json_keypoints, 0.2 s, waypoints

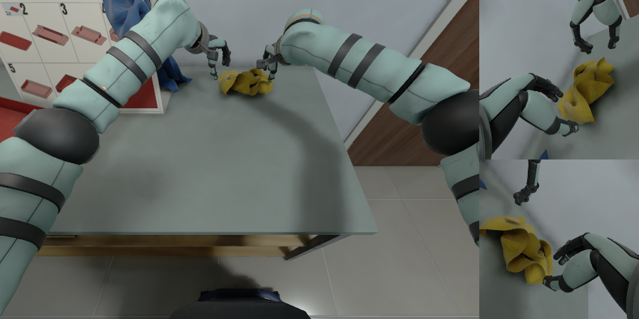R 783 -87 864, 24 4 -97, 96 16 24, 32, tips 13 17 104, 18 62 105, 3 61 105. L 781 56 876, 15 -8 -98, -86 47 -17, 49, tips 13 -9 105, 18 -69 105, 4 -70 105. Base. Head 0 36. Camera 257 0 1176, 56 0 -83, 0 -100 0
{"right": {"points": [754.9, -91.7, 980.1, 758.3, -90.9, 857.3, 808.0, -82.7, 869.7], "thumb": [12.7, 17.1, 104.2], "index": [17.8, 61.7, 105.1], "middle": [3.4, 61.5, 105.2]}, "left": {"points": [762.5, 65.9, 994.4, 751.3, 72.5, 870.3, 810.6, 40.1, 882.1], "thumb": [12.7, -8.6, 104.7], "index": [17.7, -69.5, 105.2], "middle": [3.8, -70.1, 105.1]}, "base": [0.0, 0.0, 0.000], "head": [0.001, 0.629]}

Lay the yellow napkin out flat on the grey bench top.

{"right": {"points": [755.5, -91.7, 978.8, 758.7, -90.8, 856.1, 808.3, -82.6, 868.4], "thumb": [12.9, 16.9, 104.2], "middle": [3.5, 62.0, 105.2]}, "left": {"points": [763.2, 65.9, 992.4, 751.7, 72.5, 868.3, 810.9, 40.2, 880.0], "thumb": [12.9, -8.5, 104.4], "index": [17.5, -69.6, 105.0]}, "base": [-0.1, -0.2, 0.000], "head": [0.003, 0.631]}
